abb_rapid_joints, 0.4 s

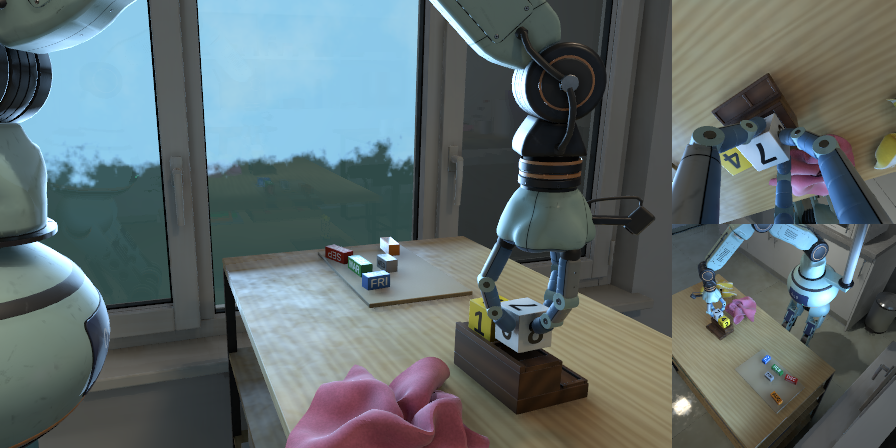R joints 25 45 85 6 43 124, 514 -239 102, 3 1 -100, -89 -45 -3, 27, tips 0 -31 146, 2 1 144, -27 16 146. Torso joints 285. Base. Camera 98 -677 352, 37 90 -24, 93 -38 0
MoveAbsJ [24.6,44.5,85.1,6.5,42.6,123.9], vmax, fine, tool0;
g_MoveTo 27.4;
Set_thumb [0.0,-31.5,146.2];
Set_index [2.1,1.2,144.5];
Set_middle [-26.9,15.7,145.8];
Set_torso [285.2];
Set_base [0.0,0.0,0.0];

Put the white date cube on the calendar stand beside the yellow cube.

MoveAbsJ [24.7,45.6,83.5,7.1,44.3,122.6], vmax, fine, tool0;
g_MoveTo 12.1;
Set_thumb [0.0,-17.9,141.7];
Set_index [-1.1,-1.8,142.3];
Set_middle [-13.7,0.9,138.8];
Set_base [-0.2,0.0,0.0];
